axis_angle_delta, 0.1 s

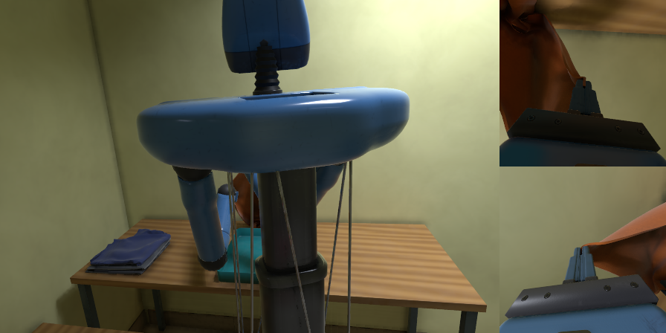R 649 -54 390, 91 -29 -29, -27 10 -96, 3. L 645 80 219, 90 -9 -42, 21 95 25, 3. Base. Camera -799 199 746, 95 -16 -25, -18 -98 -7

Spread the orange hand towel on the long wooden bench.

right position: -0.6 -2.0 0.3; rotation: -0.28 -0.31 -0.91 0.8; gripper: 0.0
left position: 0.6 0.4 2.2; rotation: 0.98 -0.01 -0.19 5.2; gripper: 0.0
base: 0.0 0.0 0.0
